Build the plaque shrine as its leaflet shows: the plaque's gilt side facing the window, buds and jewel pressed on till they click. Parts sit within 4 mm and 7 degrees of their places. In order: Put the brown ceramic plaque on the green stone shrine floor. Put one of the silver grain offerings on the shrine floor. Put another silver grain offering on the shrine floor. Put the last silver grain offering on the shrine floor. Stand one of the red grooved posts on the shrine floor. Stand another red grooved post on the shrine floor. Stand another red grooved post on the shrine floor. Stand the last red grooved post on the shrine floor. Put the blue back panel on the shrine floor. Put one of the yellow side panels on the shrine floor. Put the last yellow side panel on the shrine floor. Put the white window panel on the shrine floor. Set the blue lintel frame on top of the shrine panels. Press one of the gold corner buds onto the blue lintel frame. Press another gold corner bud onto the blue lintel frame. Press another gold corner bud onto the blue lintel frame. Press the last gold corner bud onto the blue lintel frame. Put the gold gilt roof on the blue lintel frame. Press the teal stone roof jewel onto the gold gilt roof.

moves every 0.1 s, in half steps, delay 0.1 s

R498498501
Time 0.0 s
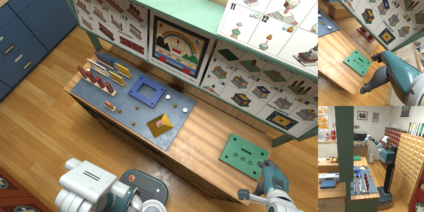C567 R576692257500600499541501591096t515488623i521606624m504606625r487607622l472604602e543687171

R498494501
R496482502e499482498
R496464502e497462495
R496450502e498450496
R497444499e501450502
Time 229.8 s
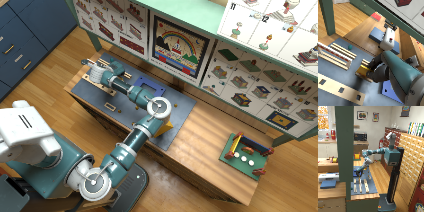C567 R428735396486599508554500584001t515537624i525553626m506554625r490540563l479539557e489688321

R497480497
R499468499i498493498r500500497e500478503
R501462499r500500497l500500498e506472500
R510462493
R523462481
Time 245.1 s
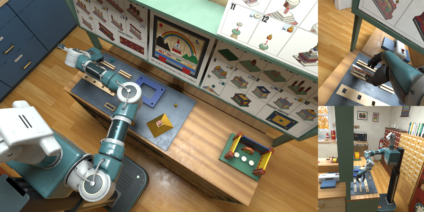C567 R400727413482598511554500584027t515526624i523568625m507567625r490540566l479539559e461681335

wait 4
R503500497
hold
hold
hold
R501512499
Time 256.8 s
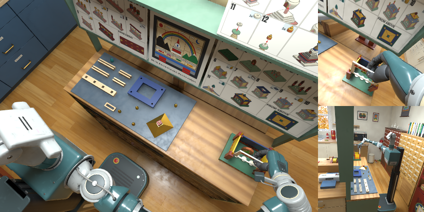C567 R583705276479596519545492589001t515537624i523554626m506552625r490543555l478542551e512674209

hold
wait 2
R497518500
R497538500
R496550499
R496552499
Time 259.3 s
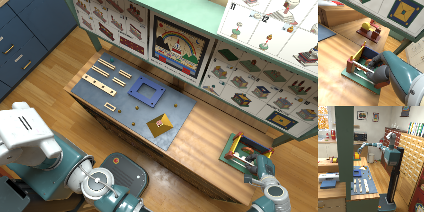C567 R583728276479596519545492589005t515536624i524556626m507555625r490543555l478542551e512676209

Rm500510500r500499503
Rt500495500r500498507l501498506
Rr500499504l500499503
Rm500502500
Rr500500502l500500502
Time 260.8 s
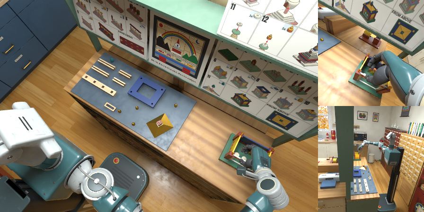C567 R572714283480596518545493589025t515527624i524566625m507567625r490540566l479539560e508673203

R382520568496502496500e478494471
R378524569496502496500
R379522573497502494500
R379524573494502495500
R381524575494502495500
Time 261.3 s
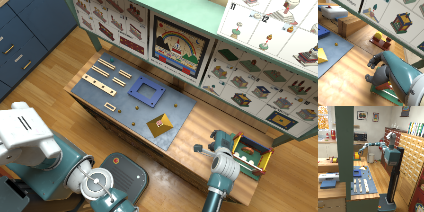C567 R543720300485598514547494588025t515527624i524566625m507567625r490540566l479539560e504670197

R382524579494504495500
R385524582494504495500
R388522584494504495500
R391524587494504495500
R393524591493504493500
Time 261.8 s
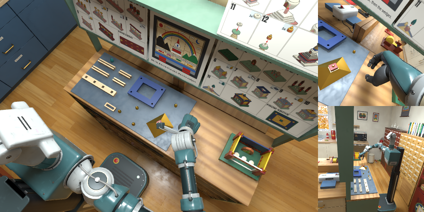C567 R513726320491599509550496587025t515527624i524566625m507567625r490540566l479539560e512675209

R394524593493504493500e551556641
R396522594494504495500e536552657
R398522594494502495500e520550663
R400522595494502495500e501548668
R407522591494502495500e484540660
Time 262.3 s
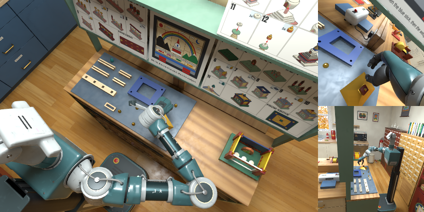C567 R487733344497600504552499585025t515527624i524566625m507567625r490540566l479539560e523690248

R414518584496502496500e472532641
R424518569497502497500e467524614
R438516557497502497500
R453516544
R466514531
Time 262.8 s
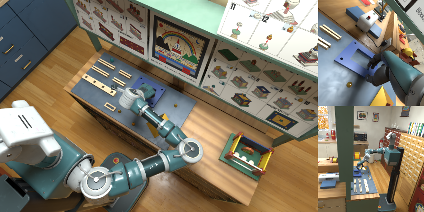C567 R468738363500600500554500584025t515527624i524566625m507567625r490540566l479539560e516698283

R475514521
R482512513
R489514509
R493512504
R496508502
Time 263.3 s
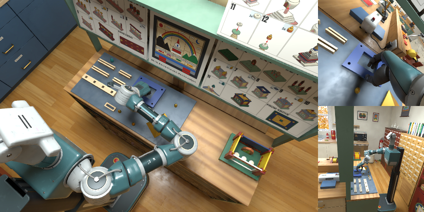C567 R464741367500600500554500584025t515527624i524566625m507567625r490540566l479539560e512701290

R497504500
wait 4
R499500499
hold
R499500499
hold
hold
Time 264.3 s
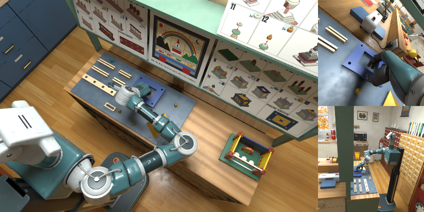C567 R464742367500600500554500584025t515527624i524566625m507567625r490540566l479539560e512701290

R496512496t500496500i500504500m500504500
R496524493t500490500i500510500m500510500
R496528493t500488500i500512500m500512500
R497522497
R497516500
R497510500
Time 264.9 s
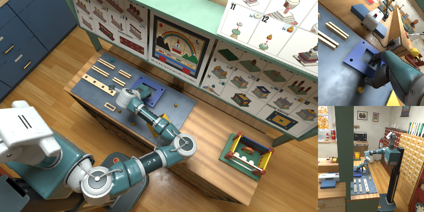C567 R464747366500600500554500584047t515516624i524578625m507578625r490540566l479539560e511704288

hold
R496502499
hold
hold
hold
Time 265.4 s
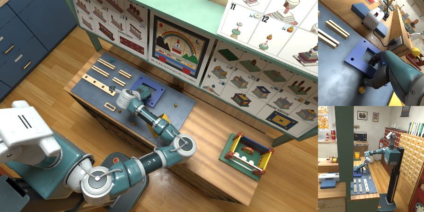C567 R464749366500600500554500584050t515514624i524579625m507579625r490540566l479539560e511705288

R497500500t500505500i500495500m500496500
hold
Rt500505500m500496500
R497500500t500504500i500496500m500496500
Rt500503500i500496500m500496500
Rt500503500i500496500m500496500
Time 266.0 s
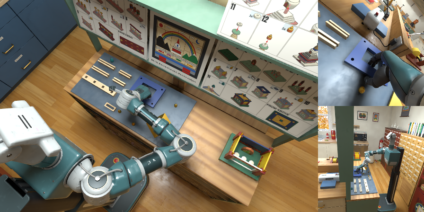C567 R464749366500600500554500584038t515520624i524573625m507574625r490540566l479539560e511705288

Rt500503500i500496500m500496500
Rt500503500i500496500m500496500
Rt500503500i500496500m500496500
Rt500503500i500501500m500496500
Rt501500500i500499500m499500500
Rt501504499i500498499m499499499l500500499
Rt501509498i499495499m499497499r500500497l500500498
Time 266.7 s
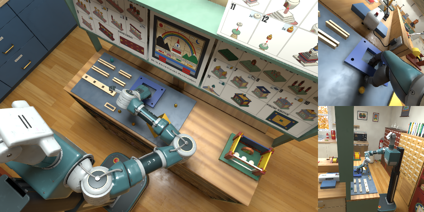C567 R464749366500600500554500584030t515523624i524569625m506568625r490540566l479539560e511705288

Rt501511498i499495499m500495499l501500497
Rm500495499r500500497
Rt500510498i500494499r500500497l501501497
Rm500495498r500500497
R497500500l500500498
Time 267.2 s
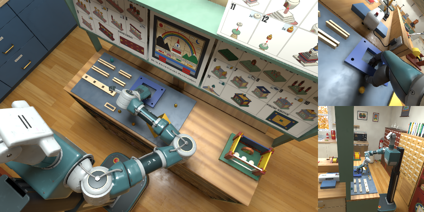C567 R463749366500600500554500584028t515525624i524568625m506568625r490540562l479539556e511705288

Rr500500497l500500498
hold
Rr500501497l500501498
R497498500
R500486497e507486498
R507476493r499501499l500501499
R519470482
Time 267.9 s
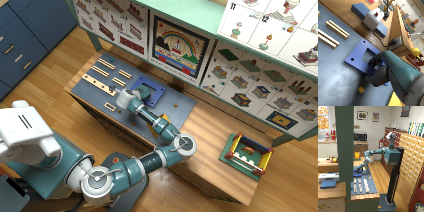C567 R464748366500600500554500584028t515525624i524567625m506568625r490541557l479540552e511704288

R532472472
R548470460501500499500r500501499l500501499
R559470451
R576466440e536464400
R588462429501498499500e534454379
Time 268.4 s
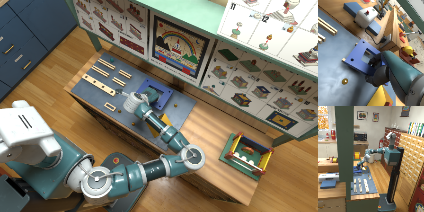C567 R476741357500600501554500584028t514525624i524567625m506568625r490542556l478542551e518699277

R601460422e527448360
R605460417503500497500
R608460414
R606460413501500499500
R606460416501500499500
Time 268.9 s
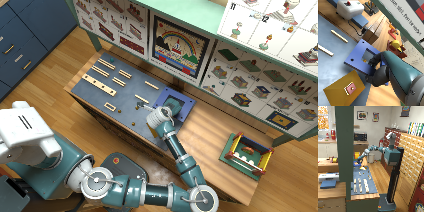C567 R503731336501600502553498585028t514525624i524567625m506568625r490542556l478542551e523687242

R606460416503500497500
R606460416
R608460414503498497500
R609460416
R609460416503500497500
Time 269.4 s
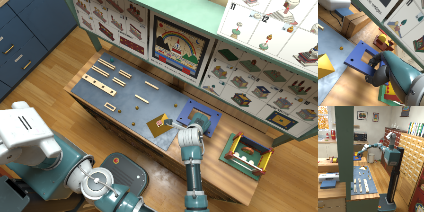C567 R532721314503600503552496585028t514525624i524567625m506568625r490542556l478542551e514676211

R606460416
R606460413503500497500
R606464416e482496475
R602468417503500497500
R594476426
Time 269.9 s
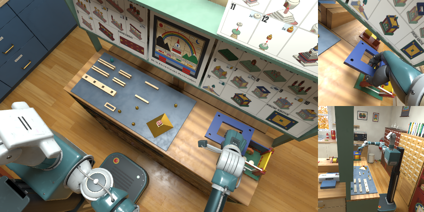C567 R561712293503600505552494585028t514525624i524567625m506568625r490542556l478542551e505671199

R581486434
R563498447
R548506460
R533514471
R521518481
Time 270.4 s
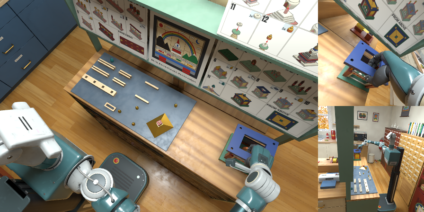C567 R579711279503600506552493585028t514525624i524567625m506568625r490542556l478542551e506672200

R511522488501500499500
R505524494t502510498i498494498
R501520496
R499514499
hold
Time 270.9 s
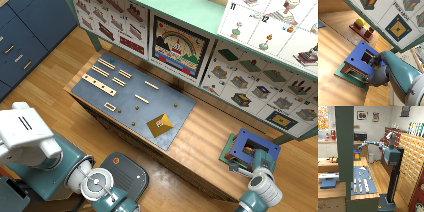C567 R582717276504600506552493585028t515525624i523568625m506568625r490542556l478542551e506672200

hold
R496498502
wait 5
R496496499
hold
R494496500
hold
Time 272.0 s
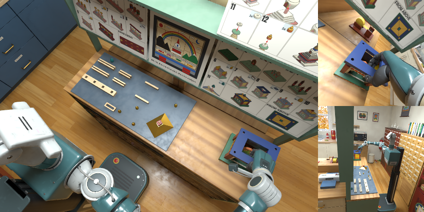C567 R582718276504600506552493585028t515525624i523568625m506568625r490542556l478542551e506672200

Rt500510498i500494499
hold
R497502500506498497500
R496506499510498495500
R496508499508500497500
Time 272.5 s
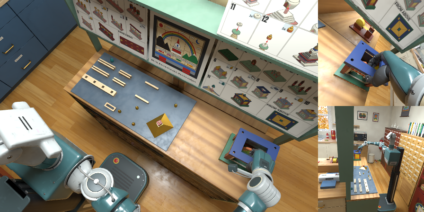C567 R582718277505600508551490585028t514525624i524568625m506568625r490542556l478542551e506672200

R496504499
R497506500501500499500
R497508500
R497508500
R496508502
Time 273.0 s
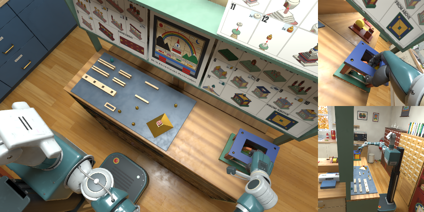C567 R582721277506599511551488585028t514525624i524568625m506568625r490542556l478542551e505671199

R496508502
R494510500
R496508499
R496508499
R497508500
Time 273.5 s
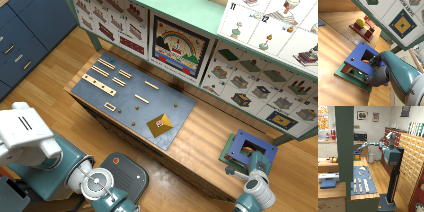C567 R582724277506599511551488585028t514525624i524568625m506568625r490542556l478542551e505671199

R497508500
hold
R497496500
hold
hold
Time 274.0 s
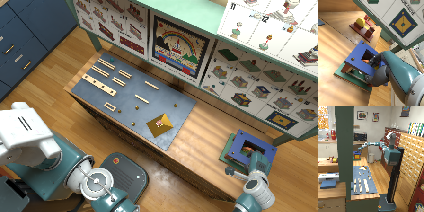C567 R582724276506599511551488585028t515525624i524568625m506568625r490542556l478542551e505671199

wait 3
R496498502t500505499i499497499m500497499
Rt500501500i500499500m500499500
Rt500499500i500501500m500501500
Rt500499500i500502500m500502500
Rt500498500i500503500m500503500
Rt500498500i500503500m500503500
Rt500493500i500508500m500507500r500498502l500499501
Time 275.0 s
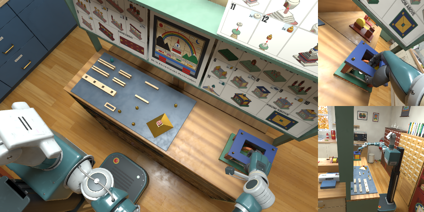C567 R582724277506599511551487585033t514522624i523570625m506570625r490542556l478542551e505671199

R496498499r500498506l501498505
Rt501496500i500505500m500505500r500500505l500499503
Rr500500504l501498506
R497492500r500500502
R497480500r500500502
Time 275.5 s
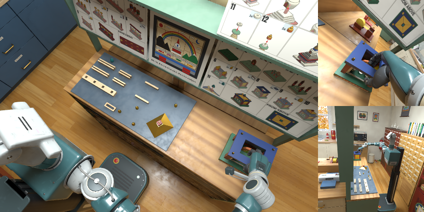C567 R582724277506599511551487585046t515517624i523577626m506577625r490541562l478540556e505671199

R494468503r500500502l500500502
R490460505r500500502
R479460513r500500502
R463464525499500501500
R443476540r500499501
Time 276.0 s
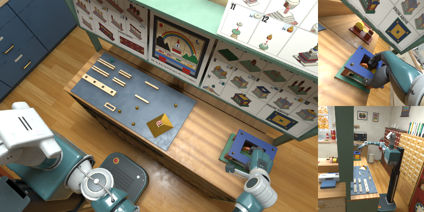C567 R580716279506599511551487585046t515517624i523577626m506577625r490541565l478539559e504671198

R427494552r500499501
R413512564497502500500
R403524574496502502500
R398534583496500504500
R398538588496500504500
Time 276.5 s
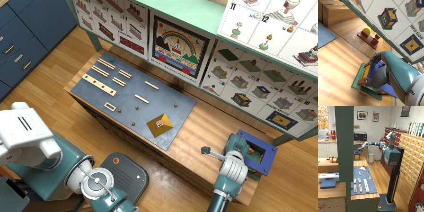C567 R559718294505600508552490585046t515517624i523577626m506577625r490540566l478539559e504669197

R401540591496502504500
R406538595494502503500
R411538598496502502500
R416538602497502503500
R419538605496502504500e547546602
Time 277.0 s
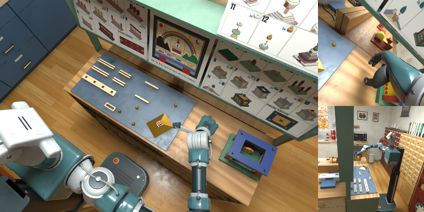C567 R535728318503600504553495584046t515517624i523577626m506577625r490540566l478539559e513676210

R423536606494502503500e542546613
R431532603e532540615
R437532594496500502500
R446528581
R454528567499502501500
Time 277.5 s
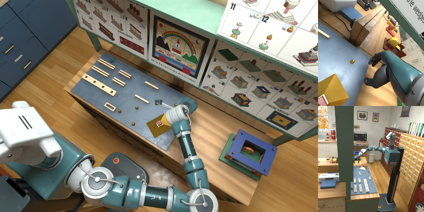C567 R517737344501600500554499584046t515517624i523577626m506577625r490540566l478539559e522688239

R463524551
R471518536
R481514526
R486512517
R489512512
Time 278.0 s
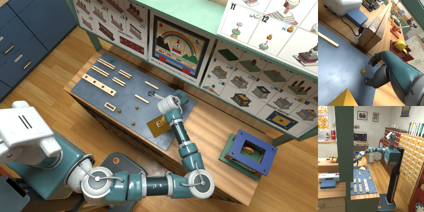C567 R510743355500600500555500583046t515517624i523577626m506577625r490540566l478539559e522694254

R493512504
R496508502
R497504500
hold
hold
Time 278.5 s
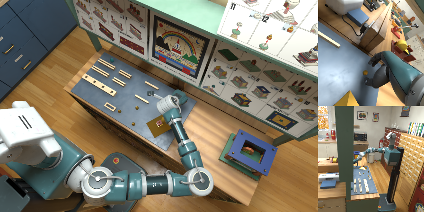C567 R509745356500600500555500583046t515517624i523577626m506577625r490540566l478539559e522696256

hold
R500512500t500505500i500495500m500495500
R503526500
R500530500i500495500m500495500
R497524500i500499500m500499500
R496516499t500507499i500497499m500497499r500501498l500500499
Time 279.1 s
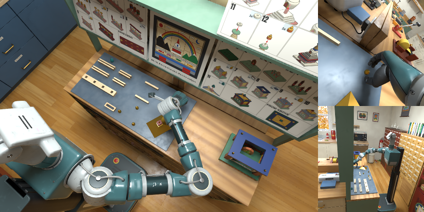C567 R510750356500600500555500583036t515521624i523572626m506572625r490540566l478539559e522697256

R499510499t500499500i500499500m500499500r500501500l501500500
R497506500t500503500i500497500m500497500
Rt500498501i500501501m500501501r500500501
Ri500501500l500500501
Rm500501500
hold
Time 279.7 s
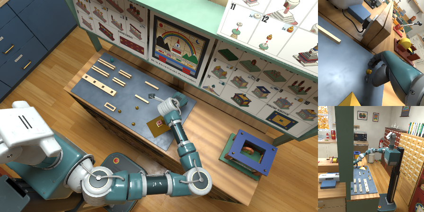C567 R510752356500600500555500583034t515523625i523571625m506571625r490541566l479539560e521699256

hold
R499500499t500506500i500495500m500495500
R500500497
Rt500506500i500495500m500495500
Rt500506500i500495500m500495500
Rt500505500i500495500m500495500
Rt500505500i500495500m500495500
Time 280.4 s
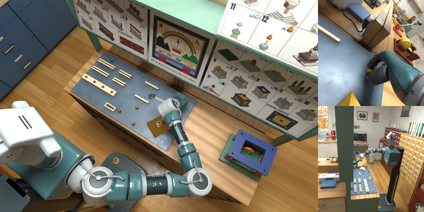C567 R510752356500600500555500583022t515529625i523566625m506565625r490541566l479539560e521698256

Rt500506500i500495500m500495500
Rt500506500i500495500m500495500
Rt500501499i500499500m500495500
Rt500504498i500498499m500499499
Rt500509497i499496498m500498498r500500499l500500499
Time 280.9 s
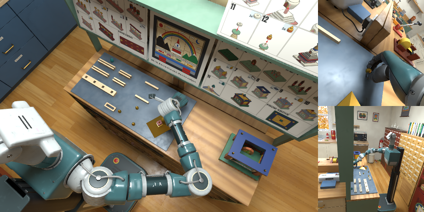C567 R510752356500600500555500583012t515533626i524561626m506559626r490541566l479539560e521698256

Rt501513496i499494498m500497498r500500497l500500497
Rt501512497l501500497
Rr500500497
R499496499t502510497r500500497l501501497
R500486497
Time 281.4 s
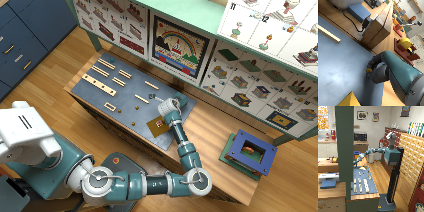C567 R510752356500600500555500583010t515535624i524561626m506559625r490541563l479539557e521698256

R503472491
R511466480r500500497l500500498
R523466467
R535464454e504468449
R545460443t502509498r499501498l500501498e502460436
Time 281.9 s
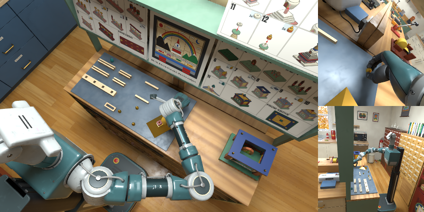C567 R513746352500600500555500583010t515535624i524561626m506559625r490540559l479540553e522695251

R554454427
R567446414
R575442403r500501499l500501499
R577440400
R579440398
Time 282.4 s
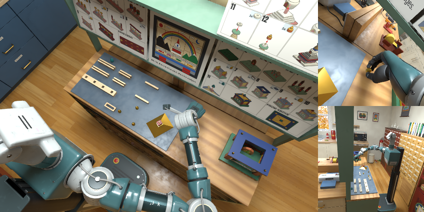C567 R529734333500600500555500583010t515535625i524561626m506559625r490541557l478541552e521684229

R582440398i499493498r500501499
R582442398
R577444400
R572450406
R567458414
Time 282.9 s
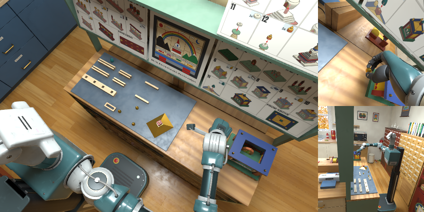C567 R550720306500600500555500583010t516535625i524561626m506558625r490543556l478542551e511674208

R556472426
R545482441
R531492458
R522498471499500499500e496502493
R512508481e497506494
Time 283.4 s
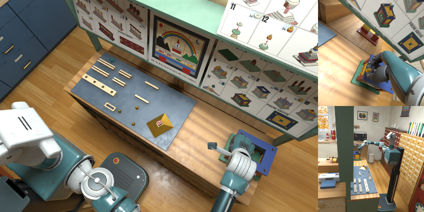C567 R565713289499600500555500584010t516535625i524561626m506558625r490543556l478542551e506671201

R507512487
R501514493
R498512496
R497506500
hold
